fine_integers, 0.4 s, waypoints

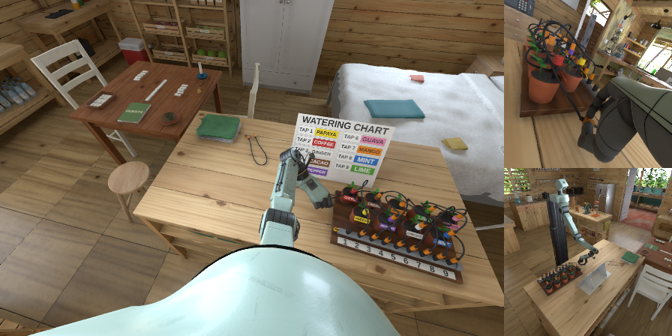R 591 -179 857, -4 -36 -93, -70 -66 29, 1, tips 23 42 128, 25 69 130, 8 54 76, -14 52 68. Base. Camera 103 18 1673, 59 15 -79, 25 -97 0
59127,-17876,85746,25687,-10576,1469,67,2290,4175,12828,2506,6875,13038,837,5428,7589,-1356,5162,6783,0,0,0

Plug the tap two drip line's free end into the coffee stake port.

59313,-18061,89041,24486,-10095,4088,0,2327,5169,12386,2649,5876,12490,836,5416,7613,-1353,5131,6814,-5,0,-1
